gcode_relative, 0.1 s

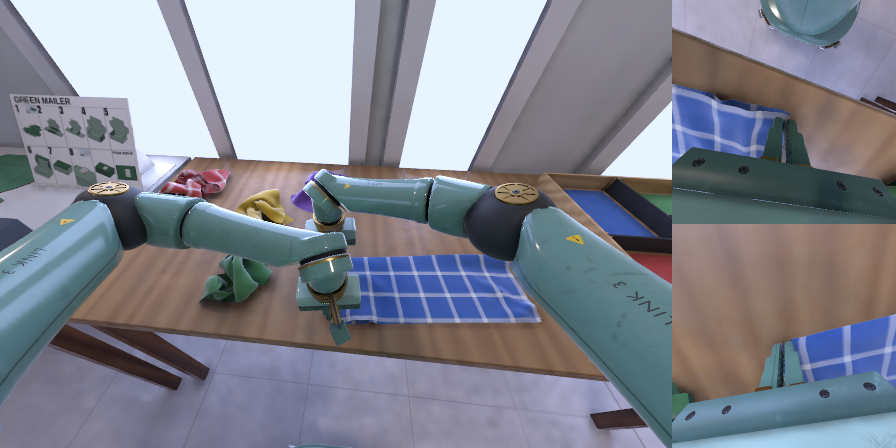R 541 44 14, -2 -5 -100, 11 -99 5, 5. L 396 32 15, 4 -5 -100, -11 99 -5, 7. Base. Head 5 45. Camera 190 7 494, 70 6 -71, 9 -100 0

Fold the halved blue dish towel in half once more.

T1 G91 G1 X0.1 Y-1.5 Z3.5 A0.5 B0.1 C0.0 S6.8
T2 G91 G1 X0.2 Y-1.5 Z3.5 A0.4 B0.1 C0.0 S4.9
